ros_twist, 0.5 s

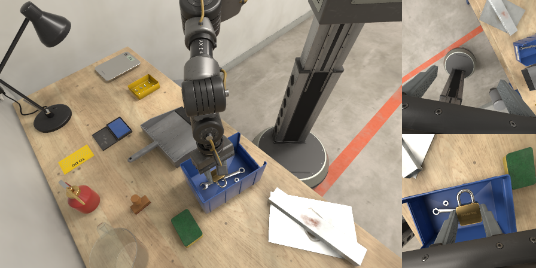R 583 -507 136, 14 10 -99, 57 -82 0, 39. L 454 -51 508, 0 0 -100, 0 -100 0, 110. Camera 868 -487 735, -58 -10 -81, -7 99 -8

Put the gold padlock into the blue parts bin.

right_twist: {linear: {x: -0.002, y: -0.004, z: -0.187}, angular: {x: 0.00, y: 0.00, z: 0.00}}
right_gripper: {position: 0.029}
left_twist: {linear: {x: 0.000, y: 0.000, z: 0.000}, angular: {x: 0.00, y: 0.00, z: 0.00}}
left_gripper: {position: 0.110}
